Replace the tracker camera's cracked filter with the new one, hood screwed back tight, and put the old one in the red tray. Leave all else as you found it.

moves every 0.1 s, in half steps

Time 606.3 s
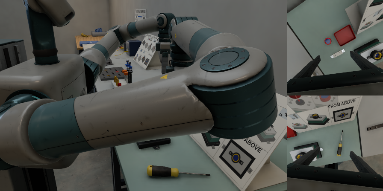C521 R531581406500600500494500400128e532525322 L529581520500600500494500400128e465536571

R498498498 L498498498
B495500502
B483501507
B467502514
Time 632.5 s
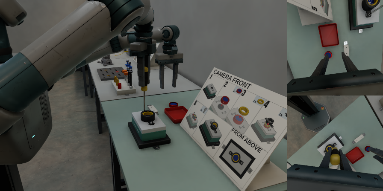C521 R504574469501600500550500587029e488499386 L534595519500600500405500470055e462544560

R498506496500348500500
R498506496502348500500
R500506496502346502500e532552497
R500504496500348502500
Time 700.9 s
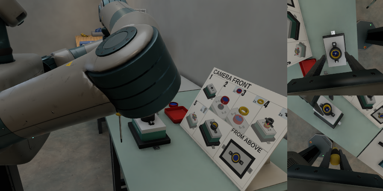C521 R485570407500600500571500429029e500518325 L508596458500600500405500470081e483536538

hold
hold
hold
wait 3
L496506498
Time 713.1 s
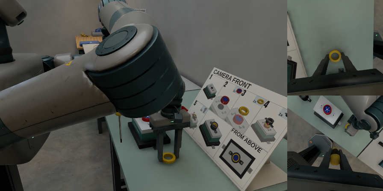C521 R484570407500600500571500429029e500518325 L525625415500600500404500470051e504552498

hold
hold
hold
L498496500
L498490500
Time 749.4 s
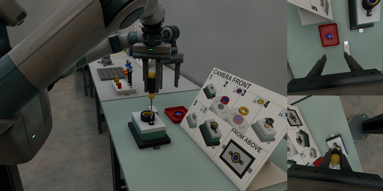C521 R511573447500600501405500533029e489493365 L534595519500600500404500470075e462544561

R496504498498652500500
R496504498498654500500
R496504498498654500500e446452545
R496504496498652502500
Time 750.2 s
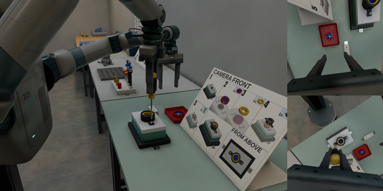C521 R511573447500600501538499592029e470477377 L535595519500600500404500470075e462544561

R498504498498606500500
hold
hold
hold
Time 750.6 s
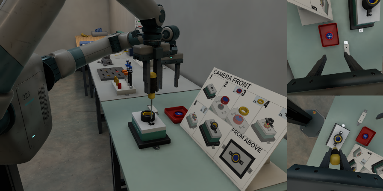C521 R511573447500600500582500557029e464474382 L534595519500600500404500470075e462544560

hold
hold
R496496498
R496488498498492500500e514510495
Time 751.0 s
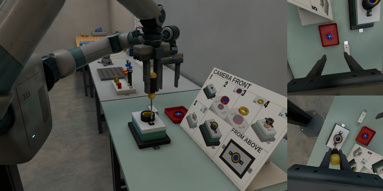C521 R511573447500600500582500557029e464474382 L535595519500600500404500470075e462544561

R496486498498452500500e554528461
R496486498500406500500e578544443
R498490496502370500500
R500494496502354500500
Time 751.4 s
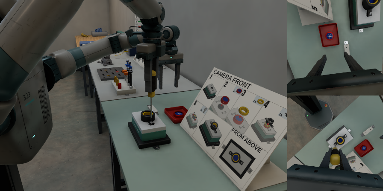C521 R510571447500600500543500591029e473479375 L535595519500600500404500470075e462544561

R498496496500350500500
R496498498500350500500
R496498498500350500500e559556471
R498498496502350502500
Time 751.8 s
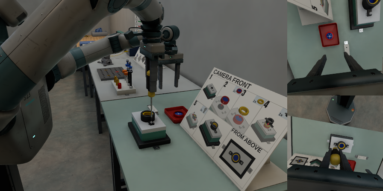C521 R510571447500600499458501591029e483487368 L535595519500600500405500470075e462544561

R498498496502348502500 L498498498
R498498496500348502500e550558484
R500500496500348500500
R498498498500350500500
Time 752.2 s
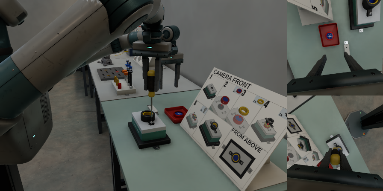C521 R511571447500600499404500526029e491496364 L535595519500600500404500470075e462544561

R498498498502350500500e539556494
R498498498502350500500
R500498498500356500500e528546501
R500500498500364500500e522538504
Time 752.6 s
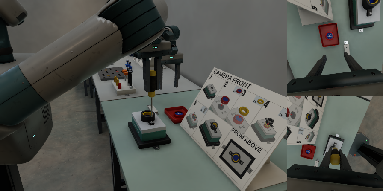C521 R511571447500600500417500445029e497505362 L535595519500600500404500470075e462544561

R498498498500366500500
R498498498500360500500
R498498498500354500500e523546508
R500498498500350500500
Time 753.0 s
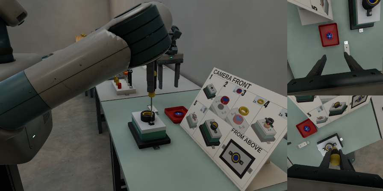C521 R511571447500600500482500402029e500511362 L535595519500600500404500470075e462544561

R498498500500350500500
R498498500500350500500e519544512
R498500500500378500500
R498504498500426500500
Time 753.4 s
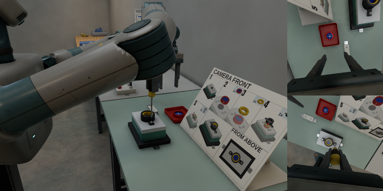C521 R511571447500600500552500415029e504518363 L535595519500600500404500470075e462544561

R496508498500468500500
R496512498
R496512498500528500500
R498508498500578500500
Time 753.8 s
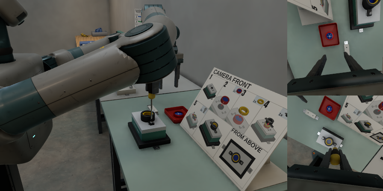C521 R511573447500600500557500418029e504520363 L535595519500600500404500470075e462544561

R496504496498620500500e488472501
R496504498498642500500
R496504498498650500500
R496504498500652500500e480458500
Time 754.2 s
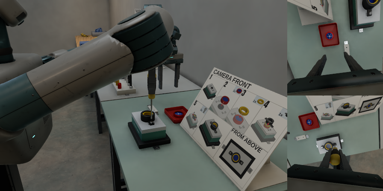C521 R511573447500600500483500402029e502514363 L534595519500600500405500470075e462544561

R496504498500648500500
R496504498500642500500e484470501
R496504498500636500500
R498504498500640500500
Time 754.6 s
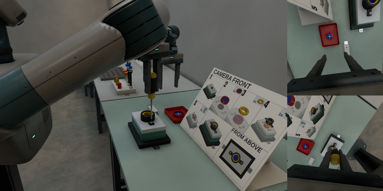C521 R511573447500600500417500445029e499508363 L534595519500600500405500470075e462544561

R498504498500646500500
R498504498500650500500
R498504498498652498500e467450513
R498504498498652498500
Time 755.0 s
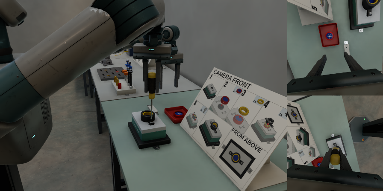C521 R511573447499600500403499526029e494501363 L534595519500600500404500470075e462544561

R498504498498654498500
R498504498498654498500e456446522
R498504498498654498500
R498504498498654498500
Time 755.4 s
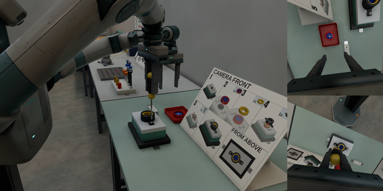C521 R511573447499600500458500591029e487491366 L534595519500600500404500470075e462544561

R498504498498654498500
R498504496498654498500e444450539
R498504496498654500500
R498504496498654500500
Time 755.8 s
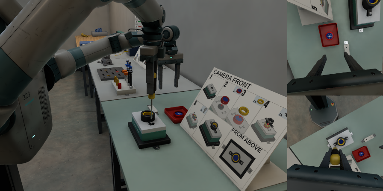C521 R511573447499600501542500591029e478483371 L534595519500600500404500470075e462544561

R498504496498638500500
R498504496498596498500
hold
hold
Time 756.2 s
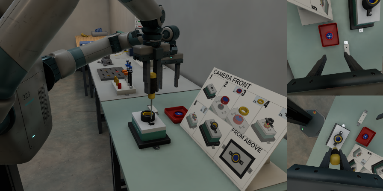C521 R511573447500600501582500558029e471478376 L534595519500600500405500470075e462544561

hold
R498504496498502500500
hold
R498498498
R498490498498498500500
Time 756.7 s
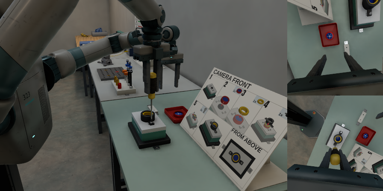C521 R511573447500600500582500557029e471477377 L535595519500600500404500470075e462544561

R496486498498466500500
R496486498500418500500e530522481
R496490496500378500500
R498494496502358500500
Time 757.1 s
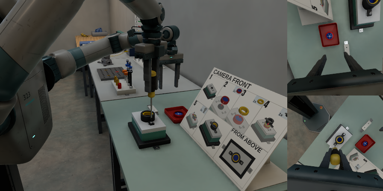C521 R510572447500600499557501582029e474480374 L534595519500600500404500470075e462544561

R498496496502352500500
R498498496502350500500
R496498496500348500500e559556473
R496498496500348500500
